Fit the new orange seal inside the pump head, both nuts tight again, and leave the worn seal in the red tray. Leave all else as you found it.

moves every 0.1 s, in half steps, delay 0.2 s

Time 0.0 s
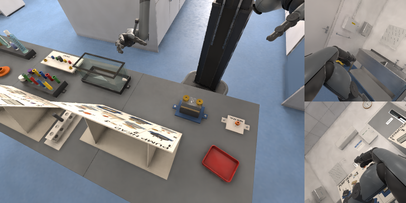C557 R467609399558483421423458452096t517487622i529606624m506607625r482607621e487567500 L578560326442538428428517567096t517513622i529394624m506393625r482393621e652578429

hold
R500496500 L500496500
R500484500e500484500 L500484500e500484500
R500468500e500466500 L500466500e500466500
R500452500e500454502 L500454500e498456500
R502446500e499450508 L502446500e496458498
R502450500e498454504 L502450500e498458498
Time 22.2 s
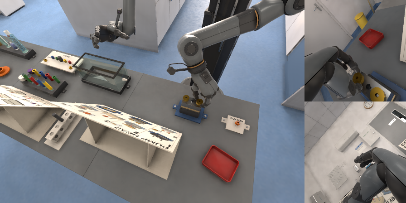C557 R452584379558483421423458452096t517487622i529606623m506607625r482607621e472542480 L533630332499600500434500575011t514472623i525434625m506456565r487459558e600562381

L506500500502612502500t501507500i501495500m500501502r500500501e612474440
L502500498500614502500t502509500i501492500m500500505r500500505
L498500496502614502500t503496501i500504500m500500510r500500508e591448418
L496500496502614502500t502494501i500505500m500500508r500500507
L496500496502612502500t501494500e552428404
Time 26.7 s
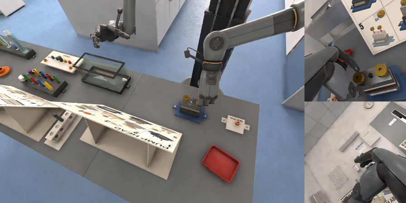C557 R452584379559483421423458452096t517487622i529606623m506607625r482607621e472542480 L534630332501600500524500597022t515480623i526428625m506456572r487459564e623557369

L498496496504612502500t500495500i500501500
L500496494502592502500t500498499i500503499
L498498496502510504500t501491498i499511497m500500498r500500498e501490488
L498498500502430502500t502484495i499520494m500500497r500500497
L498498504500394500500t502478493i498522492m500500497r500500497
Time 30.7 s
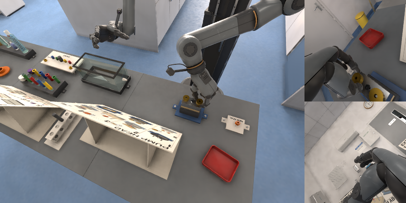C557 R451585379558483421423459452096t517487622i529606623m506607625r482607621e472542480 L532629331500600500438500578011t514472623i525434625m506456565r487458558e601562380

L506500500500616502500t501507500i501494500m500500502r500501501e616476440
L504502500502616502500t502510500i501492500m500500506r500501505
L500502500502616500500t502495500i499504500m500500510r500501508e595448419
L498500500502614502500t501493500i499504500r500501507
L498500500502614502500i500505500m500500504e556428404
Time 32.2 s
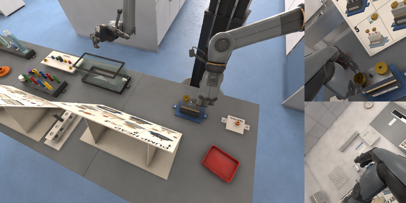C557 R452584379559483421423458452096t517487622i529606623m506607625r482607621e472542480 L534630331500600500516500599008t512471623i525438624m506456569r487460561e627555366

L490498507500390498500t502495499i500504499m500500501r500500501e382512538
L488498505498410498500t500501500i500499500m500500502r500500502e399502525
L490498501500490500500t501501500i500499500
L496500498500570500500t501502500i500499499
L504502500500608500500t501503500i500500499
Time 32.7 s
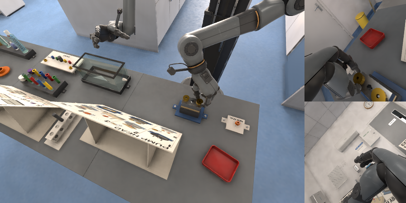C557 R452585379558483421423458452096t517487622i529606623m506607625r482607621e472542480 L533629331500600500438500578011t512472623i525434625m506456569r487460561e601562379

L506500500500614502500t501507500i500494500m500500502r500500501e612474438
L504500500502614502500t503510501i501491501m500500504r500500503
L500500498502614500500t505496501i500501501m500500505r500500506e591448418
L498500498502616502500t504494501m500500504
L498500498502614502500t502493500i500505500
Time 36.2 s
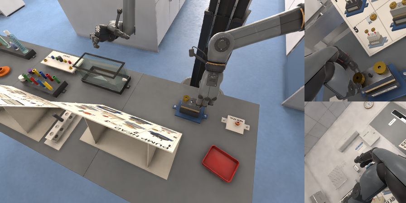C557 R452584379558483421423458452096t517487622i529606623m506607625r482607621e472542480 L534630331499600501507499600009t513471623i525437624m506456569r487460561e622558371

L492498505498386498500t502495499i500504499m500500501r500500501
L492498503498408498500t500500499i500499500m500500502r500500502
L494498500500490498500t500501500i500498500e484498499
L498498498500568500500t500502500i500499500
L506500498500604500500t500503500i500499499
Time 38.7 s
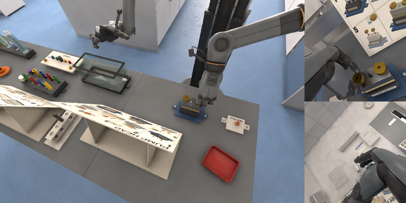C557 R452584379558483421423458452096t517487622i529606623m506607625r482607621e472542480 L534630331500600501507499600009t513472623i525437625m506456566r487459559e622558370

L494496506498386498500t501496499i499504499m500500501r500501501
L492496505500408498500t499500500i500499500m500500502
L494498502500488498500t499501500i500499500e484500501
L498498500500568500500t500502500i500499500
L506500500500606500500t500503500i500500499
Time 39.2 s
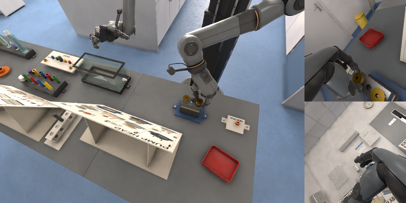C557 R452584379558483421423458452096t517487622i529606623m506607625r482607621e472542480 L533629332499600500434499575011t513472623i525434626m506456566r487460559e600562380

L506500500500612502500t501506500i500494499m500500502r500500502e610474438
L502500498502614502500t502509500i501490499m500501505r500500505
L498498496502614502500t504496501i500499500m500500508r500500507
L496500496502614502500t503494501i500499501m500500506r500500506e572436413
L496500496502614502500i500499500
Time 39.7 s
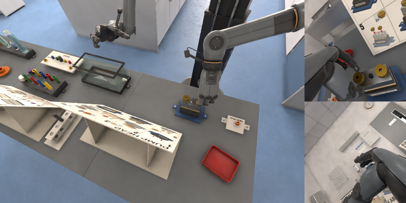C557 R452584379559483421423458452096t517487622i529606623m506607625r482607621e472542480 L534629332501600500534500594021t515479623i526427625m506457572r487460564e628554364

L498498496502612502500t500495500e525418396
L500496496502590502500t500496499i499506499r500500499
L500496494502510502500t501489497i499514498m500500497r500500497
L498498500502432502500t502482494i498521495
L496498506500394502500t503479493i499519494m500500497r500500497e483578597
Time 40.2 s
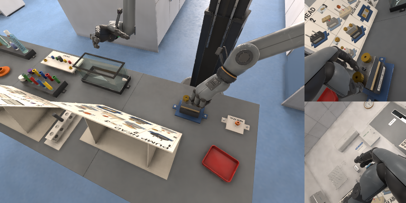C557 R452584378558483421423458452096t517487622i529606623m506607625r482607621e472542480 L534630331501600500588499547011t516471623i525433624m506456574r487460566e635540345

L496498504498386500500t505478493i499520493m500500497r500500497
L496498502498386500500m500500497r500500497
L496498502498386500500m500500497r500500497e413554584
L496498502498386498500m500500497r500500497
L494498502498386498500t505485496i499514496r500500499
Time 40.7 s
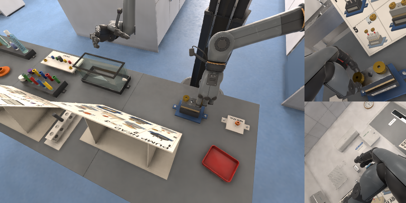C557 R452584379558483421423458452096t517487622i529606623m506607625r482607621e472542480 L534630332499600501518499598008t513469623i525435624m506456569r487460561e627555366

L494498502498386498500t502495499i500504499m500500501r500500501e379516548
L494498502500406498500t501500500i500499500m500500502r500500502
L496498500500488498500t500501500i500498500
L498498498500568500500t500502500i500499500
L504500498500604500500t500503500i500499500e607488453
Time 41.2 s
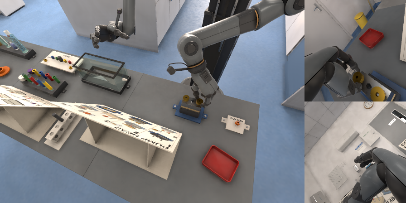C557 R451585379558483421423458452096t517487622i529606623m506607625r482607621e472542480 L533629332500600500439500579010t513471623i525432625m506456569r487460561e601562380

L506500498500612502500t501509500i501494500m500500502r500500501
L504500496500612502500t503512500i501493500m500500504r500500503
L498500496502612502500t504496500i500503500m500500505r500500505e591450420
L496498496502612502500t502494500i499510500m500500504
L496498494502612502500t501494500i499510500e551426402
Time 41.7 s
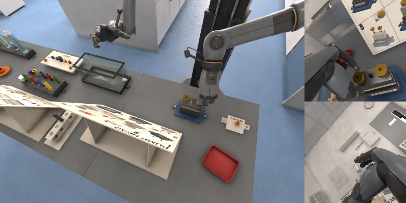C557 R452584379559483421423458452096t517487622i529606623m506607625r482607621e472542480 L534630332501600500534500594022t516480623i526427625m506456573r487460564e628555364

L496498496502612502500t500496500i500501500r500500501
L500496496502592502500t500499500i500498500
L500496496502512502500t501493498i499510497m500500499r500500499
L498496498502430502500t502485496i499519494m500500497r500500497e498550564
L498496506500394502500t503478493i498523491
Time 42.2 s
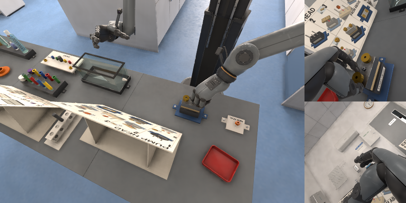C557 R452584378558483421423458452096t517487622i529606623m506607625r482607621e472542480 L534630331501600499591500542012t517473623i525432625m506456575r487460567e635540345

L500496506498386500500m500500497r500500497e457574599
L498494504498384500500t505479493i498522491m500500497r500500497
L498494502498384500500m500500497r500500497
L496494502498386500500m500500497r500500497e399542571
L496494504498386498500t505486496i499516495e389526548
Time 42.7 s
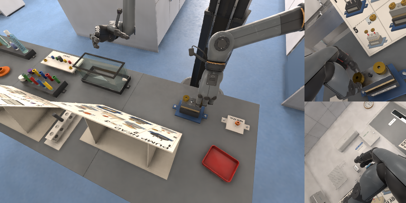C557 R452584379558483421423458452096t517487622i529606623m506607625r482607621e472542480 L534629331500600501518499598008t514470623i525436624m506456570r487460562e627555366

L494494502498386498500t502496499i500505499m500500501r500500501
L494494502500406498500t500501500i500499500m500500502r500500502
L496496502500486498500t500501500i500498500e484498499
L498496500500568500500t500502500i500499500
L504500498500604500500t500503500i500499500
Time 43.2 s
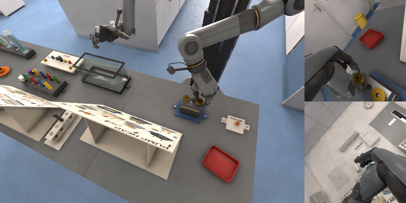C557 R451585379558483421423459452096t517487622i529606623m506607625r482607621e472542480 L533629332500600500439500579011t513472623i525432625m506456570r487460561e602562379

L506502498500610502500t501507500i501495499m500500501r500500501e608476440
L502502498502612502500t502509501i501493500m500500503r500500503
L498502496502612502500t503496501i499504500m500500505r500500505e589448420
L496502494502612502500t502494500i499508500
L498500494502612502500t501493500i499505500e552428406
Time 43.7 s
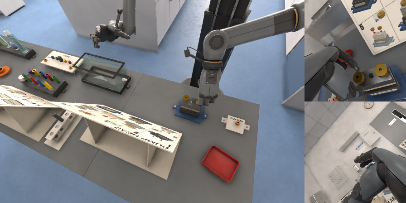C557 R452584379559483421423458452096t517487622i529606623m506607625r482607621e472542480 L534629332501600500524500597022t515479623i526427625m506456572r487460564e624557368

L496498496502612504500t501499500
L498498494502602504500t501493499i499507498m500500499r500500499
L499496492502560502500t502485496i499516495m500500497r500500497
L498496494502520502500t502478492i498522491
Lm500500497r500500497
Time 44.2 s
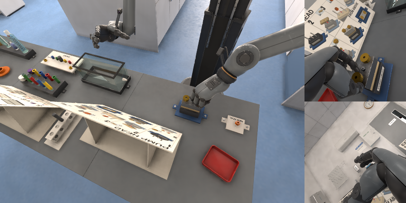C557 R452584379558483421423458452096t517487622i529606623m506607625r482607621e472542480 L534630331500600499594500534010t517471623i525433625m506456574r487460566e634539344

Lt502479493i498522492m500500497r500500497
Lm500500497r500500497
L497494492m500500497r500500497
L497494490t504480493m500500497r500500497
L495492490
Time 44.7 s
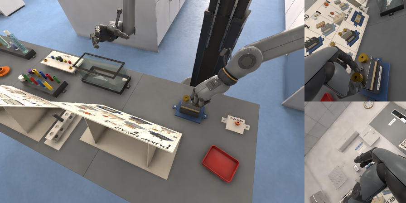C557 R452584379558483421423458452096t517487622i529606623m506607625r482607621e472542480 L534630332500600500595500531008t515470623i525435625m506456569r487460561e634536341

L495490492500488500500m500500497r500499498
L496490494500448500500e507534542
L498490494498408500500e501566580
L500490496496390500500t505479493m500499498r500499499e483578597
L500490496496386500500e458574595
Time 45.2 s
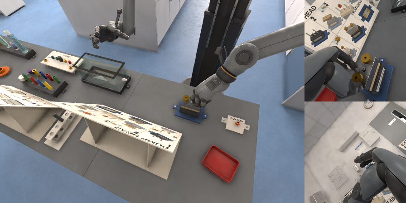C557 R452584378558483421423458452096t517487622i529606623m506607625r482607621e472542480 L534630332500600501584499553008t515470623i525435625m506456565r487459558e635539345

L500492498498386498500e436566587
L500492498498388498500e417556580
L500494500498390498500e403542573
L500494502498388498500
L498498504500388498500t505477492r500499500
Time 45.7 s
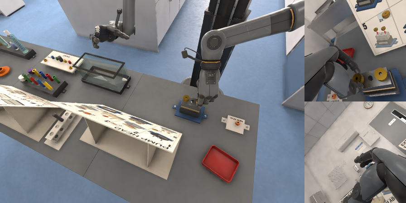C557 R452584379558483421423458452096t517487622i529606623m506607625r482607621e472542480 L533629331499600501496499600009t516471623i525437624m506455563r487458557e622558369

L496500504500400496500e390502532
L496498504500440496500
L498494502
hold
hold
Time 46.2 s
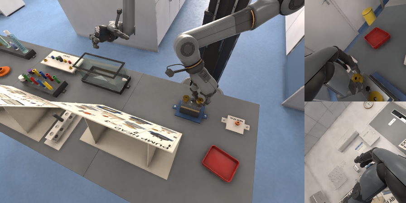C557 R452585378558483421423459452096t517487622i529606623m506607625r482607621e472542480 L533628331500600500425500566008t515470623i525437624m506455563r486457557e596561381

hold
hold
hold
hold
L500492500
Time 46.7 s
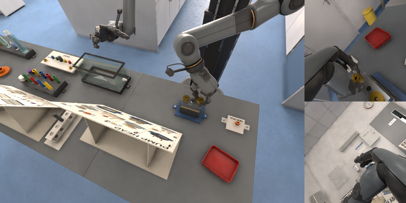C557 R452584379558483421423458452096t517487622i529606623m506607625r482607621e472542480 L533627332500600500426500567008t515470623i525437624m506455563r486457557e596561381

L502484502
L509482509500508500500
L517486521500518500500
L528496532500528500500t507478493
L537504544500536500500
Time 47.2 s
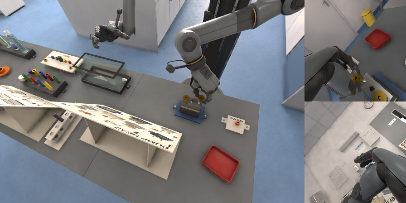C557 R452584379558483421423458452096t517487622i529606623m506607625r482607621e472542480 L534624333500600500429500570008t515470623i525437624m506455563r486457557e598562381

L541506547500538500500
L539508547500538500500e580492505
L533522540502540500500
L526536532502540500500
L520546525500538500500
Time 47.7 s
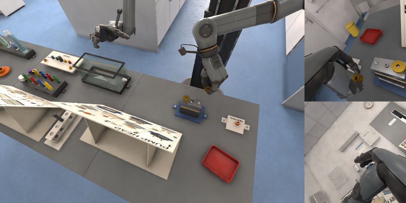C557 R452584379559483421423458452096t517487622i529606623m506607625r482607621e472542480 L543626345500600500456501590009t517471623i525437624m506455563r486457557e617562385

L515554519500538502500
L515558515502540502500
L513556511500540500500
L508554505500540500500e516490469
L502550500500538502500e510492465
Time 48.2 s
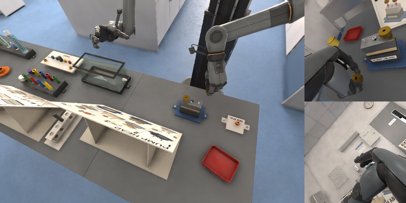C557 R452584379558483421423458452096t517487622i529606623m506607625r482607621e472542480 L548639351500600500492500600009t517471623i525437624m506455563r486457557e629558381

L500544496502528502500e502494474
L500536498502518502500
L500524500500510500500
L500516500t504483495i499515495
Lt501494499i499505499
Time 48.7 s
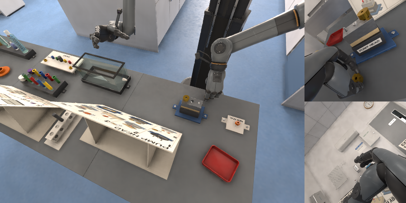C557 R452584379558483421423458452096t517487622i529606623m506607625r482607621e472542480 L549652351501600500519500598009t517471623i525437624m506455563r486457557e630557375

L500502500t500501500i500499500
Lt500501500i500499500
Lt500501500i500499500
Lt500502500i500498500
Lt501506500i501494500m500500502r500501501
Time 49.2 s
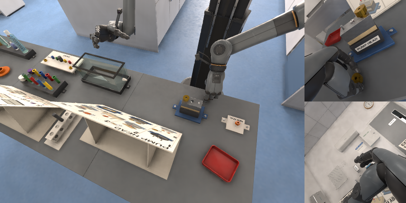C557 R452584379558483421423458452096t517487622i529606623m506607625r482607621e472542480 L549653351500600500519500598012t516473623i525434625m506455563r486457557e630557375

Lt501510500i501490500m500501505r500501505
Lt501508500i501493500m500502507r500502506
Lt500504500m500501507r500502506
Lm500500506r500501505
hold
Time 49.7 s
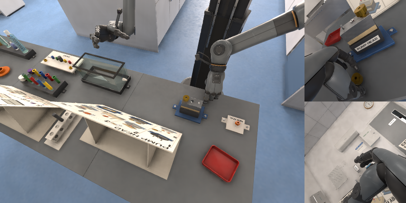C557 R452584379558483421423458452096t517487622i529606623m506607625r482607621e472542480 L549653351500600500519500598025t517482624i526425625m506457570r487459562e630557375

Lr500500502
Lm500500501
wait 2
L500494500500506502500
L500486500500514502500
L500474498500524500500
L496462496500532500500
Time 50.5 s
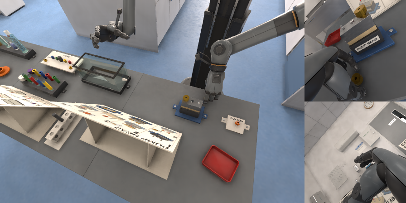C557 R452584379558483421423458452096t517487622i529606623m506607625r482607621e472542480 L548653351500600500520500598026t517483624i526425625m506456575r487460566e630557374

L489452493500536500500
L481444489502538500500e527468450
L477438488502540500500e520466444
L475436488500538500500e516464445
L473438488500538500500
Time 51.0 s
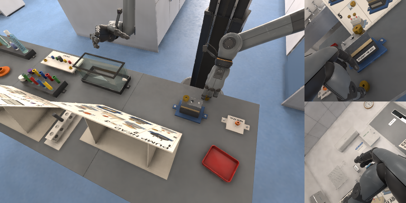C557 R452584379558483421423458452096t517487622i529606623m506607625r482607621e472542480 L547642350500600500548500588026t517483624i526425625m506456575r487460566e638551366

L471442486502538500500
L463454481502538500500
L452468475500538500500
L444482472500538500500
L438490468502536500500e452480445
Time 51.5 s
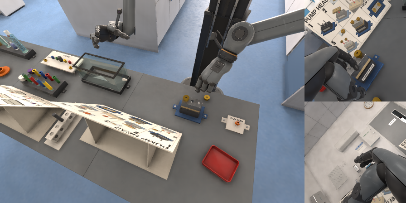C557 R452584379558483421423458452096t517487622i529606623m506607625r482607621e472542480 L539626346500600500576500565026t517483624i526425625m506456575r487460566e640542351

L438496468502534502500e446478448
L446500472500532502500
L465504480500522500500
L481506491502512500500
L494506496
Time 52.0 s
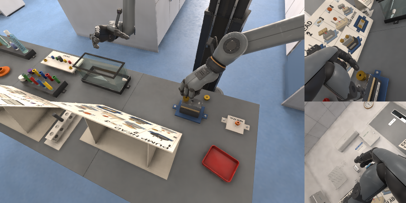C557 R452584379558483421423458452096t517487622i529606623m506607625r482607621e472542480 L523624338500600500593500537026t517483624i526425625m506456575r487460566e627537338

L498502500
hold
hold
L500506500
L500512500
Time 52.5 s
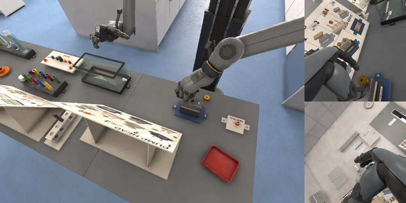C557 R452584379558483421423458452096t517487622i529606623m506607625r482607621e472542480 L521625337500600500595500532026t517483624i526425625m506456575r487460566e624536336

L502518500
L502520500
L500518500
L500512500
L500506500
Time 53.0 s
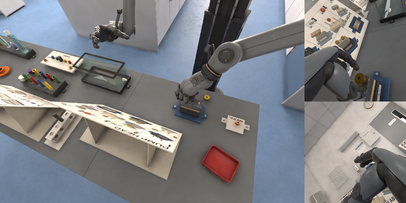C557 R452584379558483421423458452096t517487622i529606623m506607625r482607621e472542480 L521629337500600500595500532026t517483624i526425625m506456575r487460566e623538338

hold
L500500500
Lt500497500i500502500
Lt500491500i499508500
Lt500488500i499512500
Lt500498500i500502500
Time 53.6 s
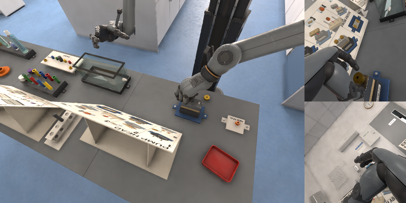C557 R452584379558483421423458452096t517487622i529606623m506607625r482607621e472542480 L521630337500600500595500532021t517479624i526428625m506456575r487460566e623539338

Lt501491498i500509498m500500498r500500499
Lt501485496i499515495m500500497r500500497
Lt501490498i499510498m500500497
Lt501491498i499510497m500500497r500500497
Lt501490498m500500497r500500497
Lt502489497i499512496m500500497r500500497
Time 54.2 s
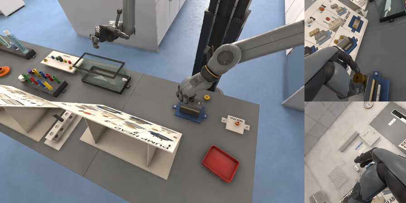C557 R452584379558483421423458452096t517487622i529606623m506607625r482607621e472542480 L521630337500600500595500532010t516472623i525435625m506456572r487460564e623539338

Lt502488497m500500497r500500497
L500500500500492500500t502487497m500500497r500500497
L502500500498454500500i499513496m500500497e509536541
L502500502498414500500m500500497r500499498
L502500504498392500500t503485496i499514496m500499498e482574595
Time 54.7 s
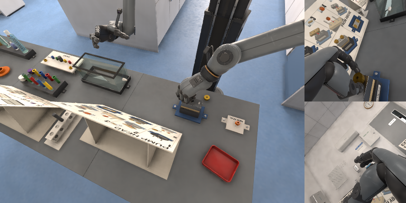C557 R452584379558483421423458452096t517487622i529606623m506607625r482607621e472542480 L521630337500600500593500538010t516472623i525435624m506456567r487460559e623542342

L502500504498386498500t504483495i499516494m500499498r500499499
L500500502498386498500t505481494i499519493r500499499
L498500502498388498500t505479493i498521492r500499499e418544584
L498500504498388498500t506478493i498521492r500499499
L498498502498386498500t505483495i499516494
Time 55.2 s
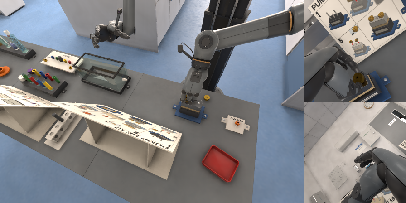C557 R452584379558483421423458452096t517487622i529606623m506607625r482607621e472542480 L521630337500600500529500596009t515471623i525436624m506455563r487458557e616556362

L498498502500386498500t502494499i499505499e385500552
L496498504500402498500t501500500i500499500r500501501e401486517
L498498502498480498500t501501500i500498500
L500500498500564500500t501502500i500499500e562504462
L506502498502604500500t500503500i500499500
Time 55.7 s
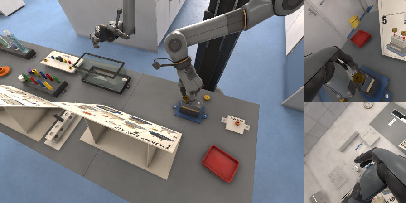C557 R452584379558483421423458452096t517487622i529606623m506607625r482607621e472542480 L520630337499600500435499576011t514472623i525434625m506455563r486458556e589559377

L506500500500612500500t500507500i500495500m500500502r500500501
L502500498500614502500t502510500i501493500m500500506r500501505
L498500498502614502500t503497500i500503500m500501511r500501509
L498500496502612502500t502494500i500505500r500501508
L498500496502614502500t501494500i500507500e556436410
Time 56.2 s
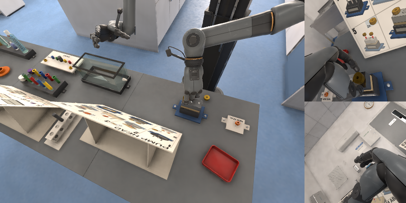C557 R452584379559483421423458452096t517487622i529606623m506607625r482607621e472542480 L521630337500600499522500598023t516481623i526428625m506456568r487459560e615555359

L500498496502614502500t500496500i500504500
L500496496502598502500t500497500i500502500
L500498498502520502500t500497500i500499500e503484482
L500498502502438502500i499506498
L499498508500396502500t501489497i499515496m500500498r500500498e482570587
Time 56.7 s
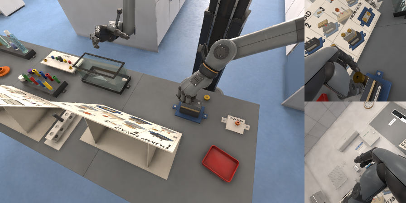C557 R452584378558483421423458452096t517487622i529606623m506607625r482607621e472542480 L521630336501600499591500542012t517473623i525433625m506456575r487460567e623542342

L498498506500386500500t503480494i498522493m500500497r500500497e456568591
L498498504498386500500t503479493i498523491m500500497r500500497
L498498504498386498500t505478493i498524491m500500497r500500497
L498498502500386498500m500500497r500500497e401532577
L498498504500386498500t505483495i498517494r500500498
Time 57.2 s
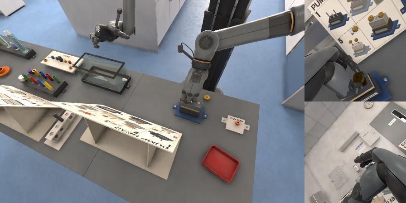C557 R452584379558483421423458452096t517487622i529606623m506607625r482607621e472542480 L521630337499600500520500598008t514471623i525436625m506456571r487460564e611558366

L496496502498386498500t502494499i500506499m500500501r500500501
L496496504498402498500t501500500i500499500m500500502r500500502e398488527
L496498502498480498500t500501500i500498500e477492484
L498498498500562500500t500502500i500499500
L506500498502602500500t500503500i500499500
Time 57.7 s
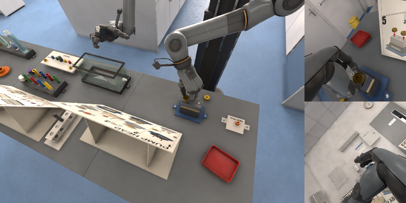C557 R452584379558483421423458452096t517487622i529606623m506607625r482607621e472542480 L521630337499600500435499576010t513472623i525435626m506456570r487460563e590559376

L506500500502612500500t501506500i501495500m500500501r500500501
L504500498500614502500t502509500i501492499m500500502r500500502
L498500496500612502500t503496500i499506499m500500504r500500503
L496500496502612502500t502494500i499506500m500500503e572446413
L498498496502612502500i500505500
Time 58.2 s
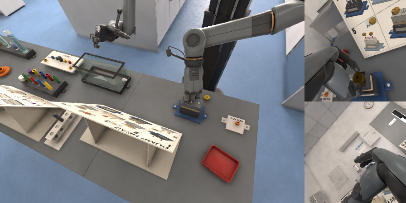C557 R452584379559483421423458452096t517487622i529606623m506607625r482607621e472542480 L521630337500600499522501597021t515480623i526428625m506456573r487460565e616555359

L500498494502612502500t501496500i500499500e532426406
L500498496502598502500t501501500i500502499
L500496496502520502500t501493498i499511497m500500499r500500499
L498498500502436502500t501485496i498520494m500500497r500500497e498544552
L498498506502396502500t502479493i498524491
